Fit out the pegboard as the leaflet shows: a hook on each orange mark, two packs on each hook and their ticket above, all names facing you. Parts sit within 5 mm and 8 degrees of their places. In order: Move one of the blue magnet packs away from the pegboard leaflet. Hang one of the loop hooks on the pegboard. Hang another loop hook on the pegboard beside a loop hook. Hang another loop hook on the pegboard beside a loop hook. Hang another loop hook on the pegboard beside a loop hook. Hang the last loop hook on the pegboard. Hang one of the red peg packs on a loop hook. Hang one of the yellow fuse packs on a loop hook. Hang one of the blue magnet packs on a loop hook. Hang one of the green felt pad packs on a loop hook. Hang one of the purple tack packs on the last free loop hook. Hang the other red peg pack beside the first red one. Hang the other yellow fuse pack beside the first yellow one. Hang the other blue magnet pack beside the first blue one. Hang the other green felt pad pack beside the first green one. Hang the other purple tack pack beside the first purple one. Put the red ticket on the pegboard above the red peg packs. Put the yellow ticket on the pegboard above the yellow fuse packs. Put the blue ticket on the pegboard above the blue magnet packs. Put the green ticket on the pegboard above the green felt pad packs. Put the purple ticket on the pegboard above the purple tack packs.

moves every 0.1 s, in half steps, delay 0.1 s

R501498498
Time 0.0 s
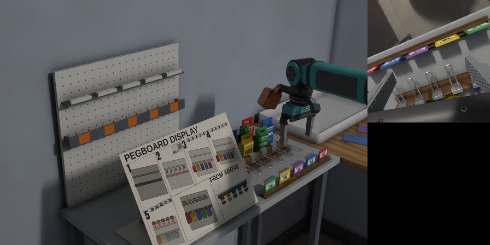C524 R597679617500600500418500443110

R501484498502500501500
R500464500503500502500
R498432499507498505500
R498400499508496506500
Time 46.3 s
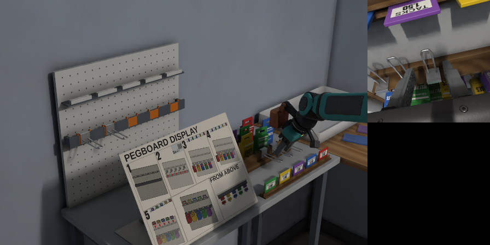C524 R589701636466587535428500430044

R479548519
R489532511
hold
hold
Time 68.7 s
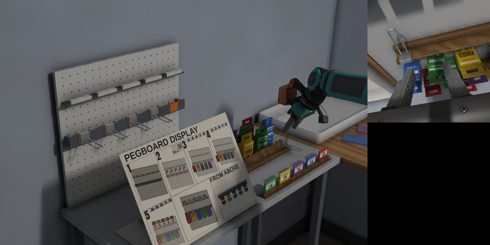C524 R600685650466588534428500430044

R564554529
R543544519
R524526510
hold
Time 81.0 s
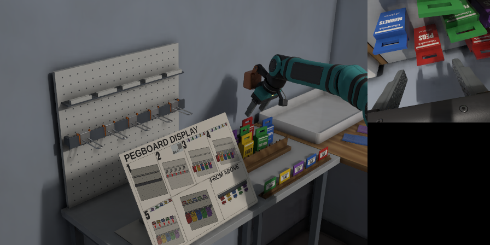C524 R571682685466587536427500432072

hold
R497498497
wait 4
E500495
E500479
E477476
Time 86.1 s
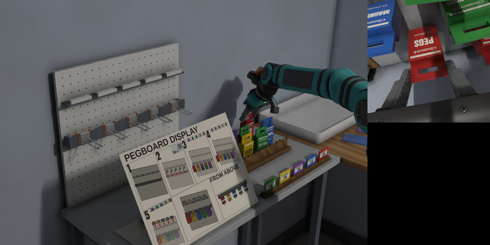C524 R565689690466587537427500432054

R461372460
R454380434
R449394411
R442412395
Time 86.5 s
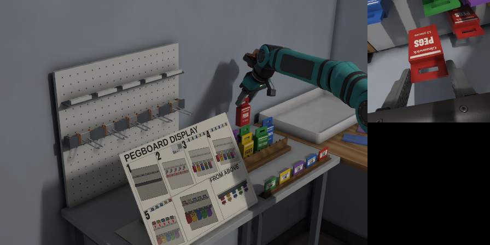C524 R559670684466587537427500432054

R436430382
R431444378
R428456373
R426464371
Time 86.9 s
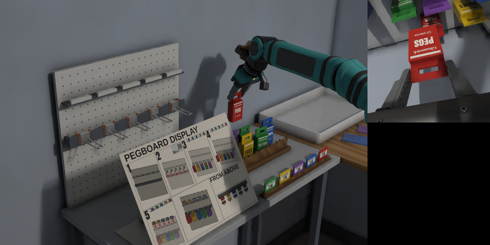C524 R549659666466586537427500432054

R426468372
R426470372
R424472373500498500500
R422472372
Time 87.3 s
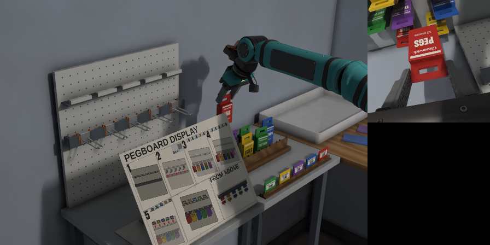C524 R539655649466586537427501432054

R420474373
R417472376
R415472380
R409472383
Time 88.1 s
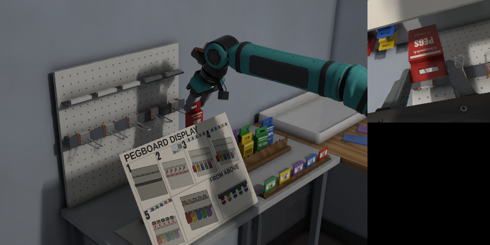C524 R510647609466586537427501432054

R397474394
R397472394
R397474394
R395474395498498501500
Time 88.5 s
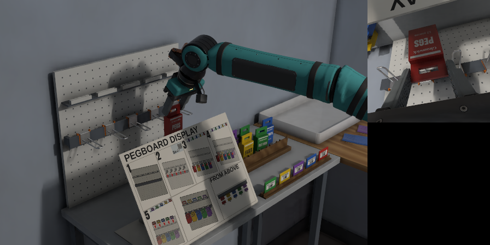C524 R493643593466586537427501432054

R395476398
R395478398
R394480398
R392484399
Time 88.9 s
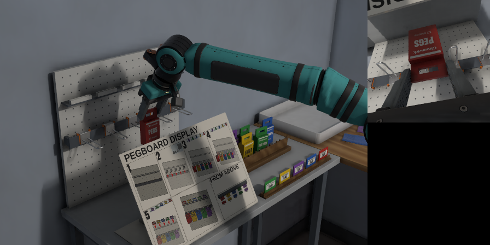C524 R476640577466587537427501431054

R388492403
R392504415
R400518430
R420528447
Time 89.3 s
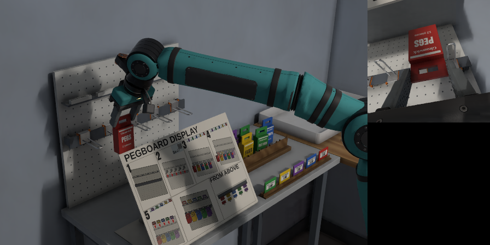C524 R458639562466587537428501431054

R443530465
R466524477
hold
hold
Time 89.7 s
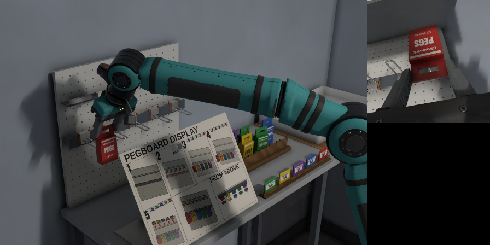C524 R449644556466587536428500431054

hold
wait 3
R505496502
hold
hold
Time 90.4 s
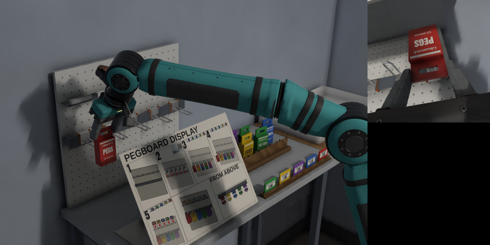C524 R448645556466587536428500431054

R504496500
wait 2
R503514501
R503534501501500502500
R502554504
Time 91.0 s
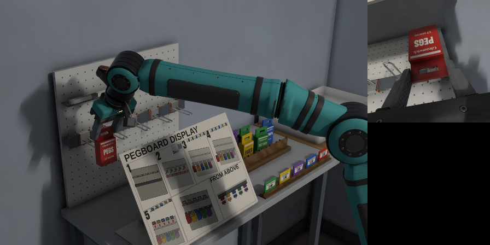C524 R449646556466587536428500431054

R500562504504498503500
R494556510
R489546517
R483528523
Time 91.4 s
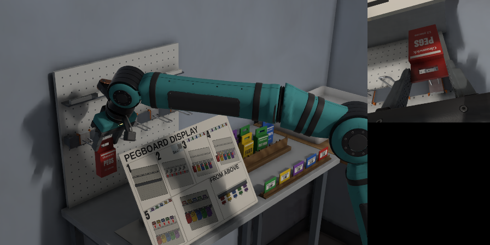C524 R448655557464586537428501430054

R478514527
R470502534
R462498540
R453498549
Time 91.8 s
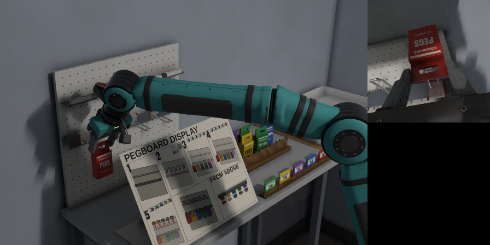C524 R444658562465586537428501430054

R449498554
R456500550
R465502541
R479500524
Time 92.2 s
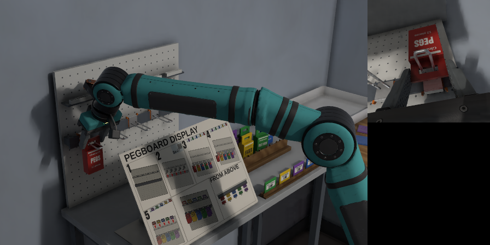C524 R436659570465586537428501430054

R490498512501500502500
hold
hold
hold
R502496499500500500518
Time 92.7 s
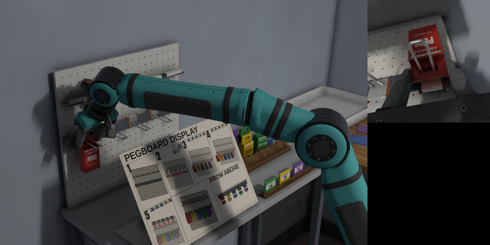C524 R434659572464585538428501430054

hold
hold
hold
R504494498
R511480492
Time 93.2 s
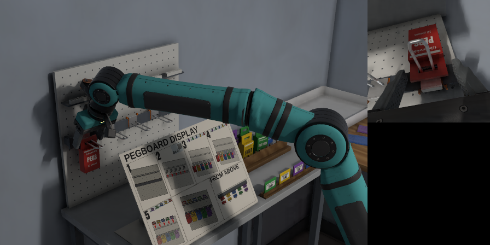C524 R433659572464586538428501430072

R519462485
R537442481
R555432485
R581438505
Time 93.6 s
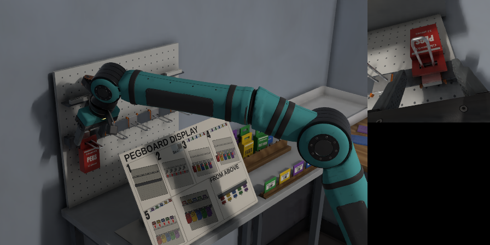C524 R436655571464586538428501430072

R607452528
R623472550
R634488566
R634500572
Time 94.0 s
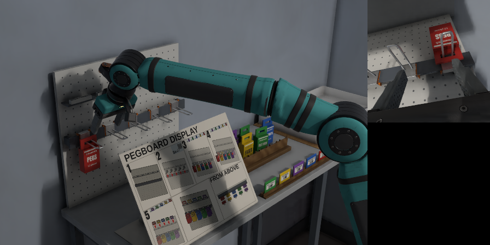C524 R450647573464585538428500430072

R634506577
R633510580
R631512581
R631514581499502498500
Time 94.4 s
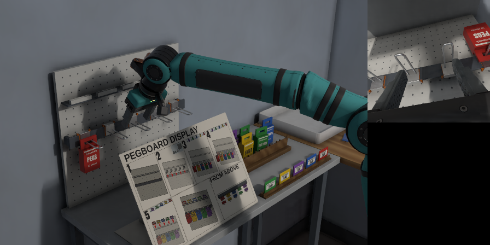C524 R470648585464585537428500430072

R631514581
R631514581
R631514581
R631514581
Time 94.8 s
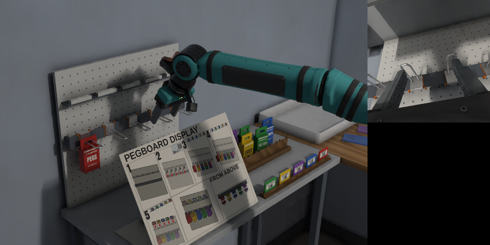C524 R488650597464586537428500430072

R631514581
R631516581
R631516581
R631520581499500498500
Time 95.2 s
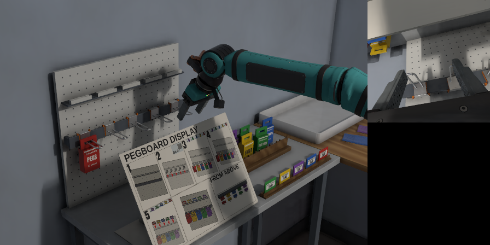C524 R508653609464586537428500431072

R630522580
R629528578
R626538578
R623548577
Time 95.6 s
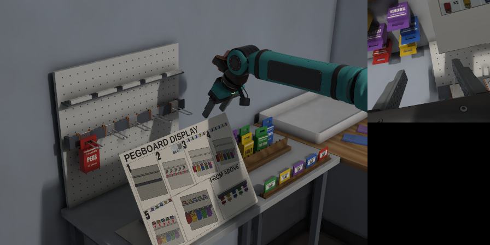C524 R530657624465586536428500430072

R620558577
R615566575
R611572570
R596574564
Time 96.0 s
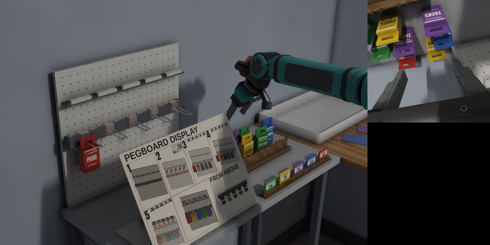C524 R549666636465586536428500430072

R581572556
R559560542
R541548529
R524528517
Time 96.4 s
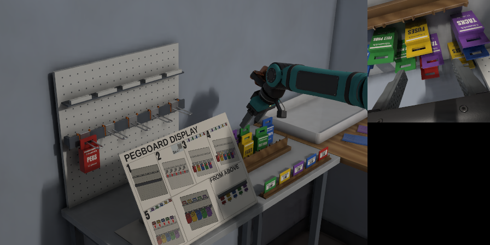C524 R562676645465586536428500430072

hold
hold
hold
hold
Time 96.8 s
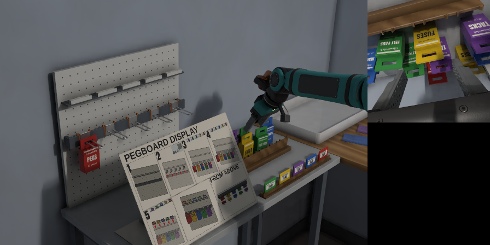C524 R566681648465586536428500430072

hold
hold
R498498496
hold
R498498496
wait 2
R493514504
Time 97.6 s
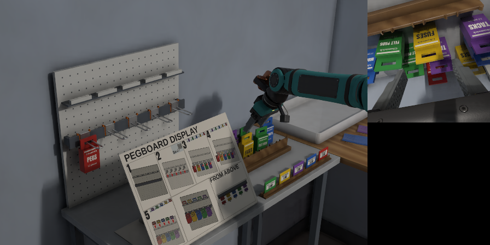C524 R565681648465586536428500430072

R487532509
R480552517
R476560519
R478556518498502501500
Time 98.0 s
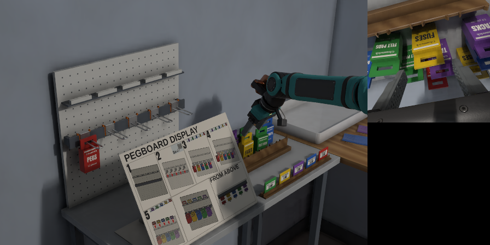C524 R564685649465586536428500430072

R481544516
R489526510
R496512504500500500500
hold
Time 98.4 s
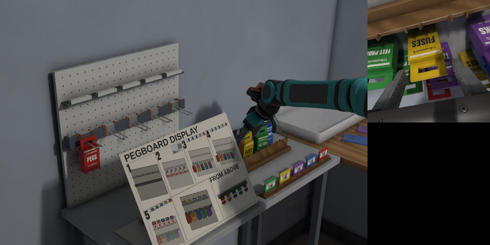C524 R560694652465587536428499431072

hold
hold
hold
R501498497500500500476
hold
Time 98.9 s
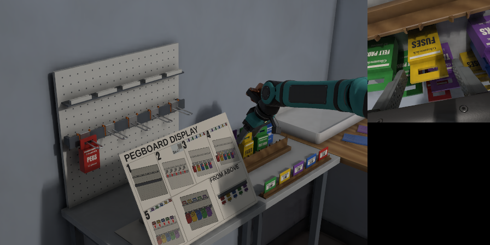C524 R560694652465587536428500431072

hold
hold
R499494498
R499476498
R498454496500500500490
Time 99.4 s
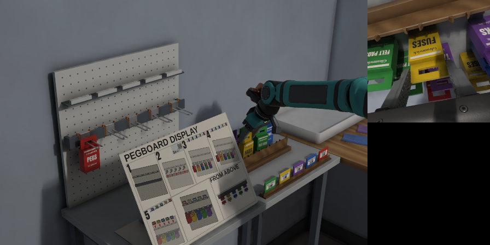C524 R560694652465587536428500431055

R496420491
R489392483
R479376470
R464370460
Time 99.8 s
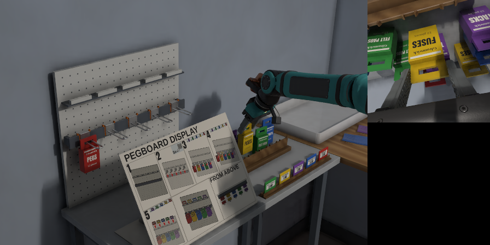C524 R560685652465587536428499431054

R448378445
R432392436
R419410424
R410426415
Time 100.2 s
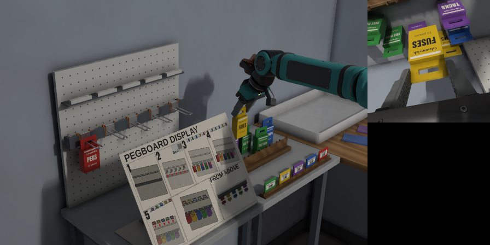C524 R551664643466587536428500431054

R403440410
R400450405
R397456404
R396460403500500500500
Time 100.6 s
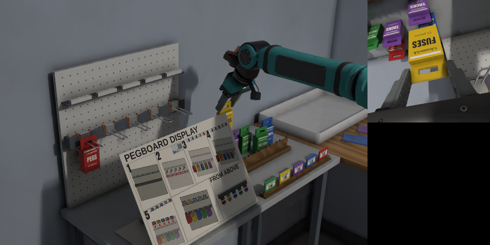C524 R536655629466587536427500431054

R397462404
R396464403
R395466404
R397466403
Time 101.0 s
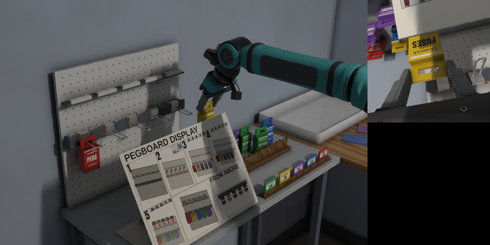C524 R519649615466587537427501431054

R397466403
R397466403
R397468403
R395470404
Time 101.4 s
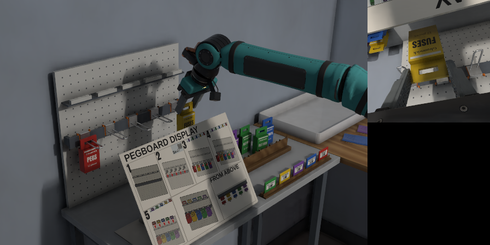C524 R503644600466587537427501431054

R395472404
R393474405
R391482408
R391492413
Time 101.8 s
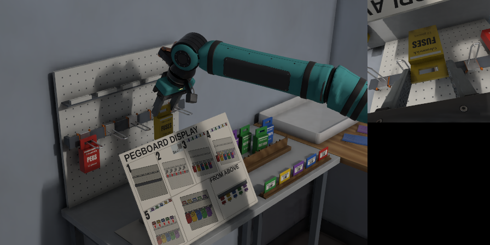C524 R488641587466587537427501431054

R400508426
R413520442
R434526460
R455526474
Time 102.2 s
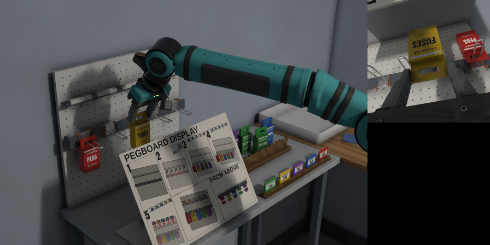C524 R470642574466587536427501431054

R476518485
hold
hold
hold
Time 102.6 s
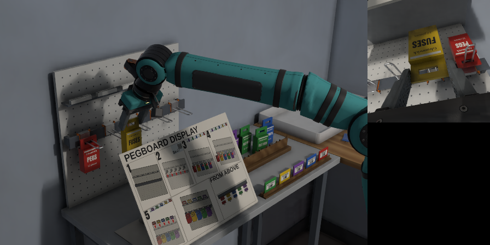C524 R465645571466587536427500431054

hold
hold
hold
R505496502
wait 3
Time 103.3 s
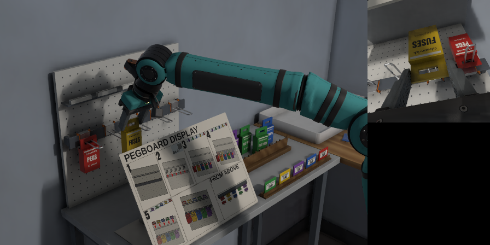C524 R465645571466587536427500431054

hold
R503516501
R501534502
R500554504
R496562506
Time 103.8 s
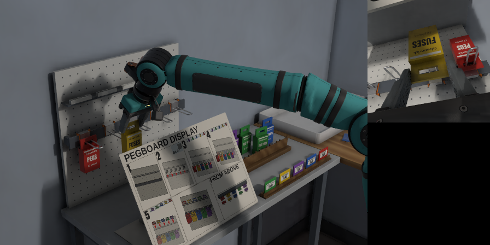C524 R465648572466587536427500431054

R492556511
R485544519501500502500
R481526523
R476512528
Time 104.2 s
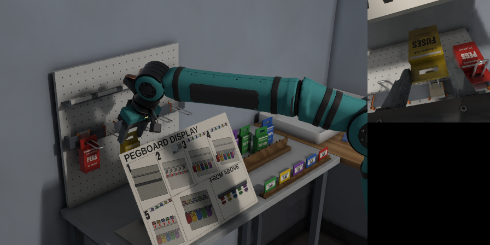C524 R463657574466587536427500431054

R470504533
R463500542
R456498550
R451498554
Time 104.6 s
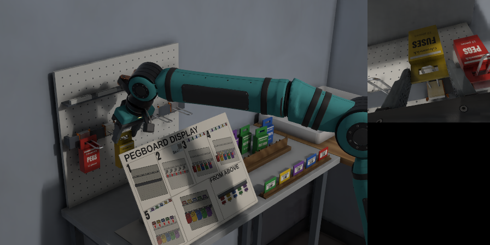C524 R459658578466587536428500431054

R455498548
R464500539
R477500525
hold
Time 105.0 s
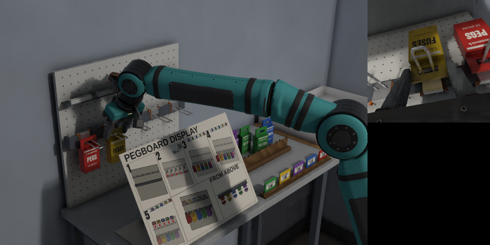C524 R451659586466587536427500431054

hold
hold
hold
R503498501500500500518
hold
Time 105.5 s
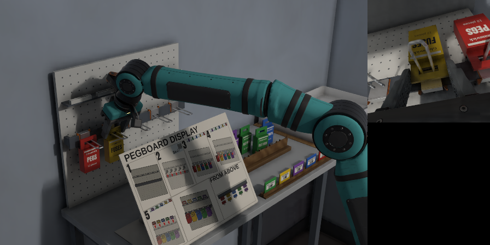C524 R450659588465586537427500431054

hold
hold
R506488495
R514470488
R527450482
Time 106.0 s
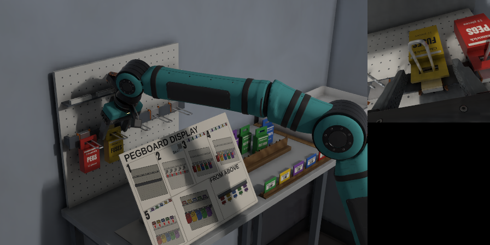C524 R450659588466587536427500431072

R542434481
R563434495
R587442516500502500500
R608460539
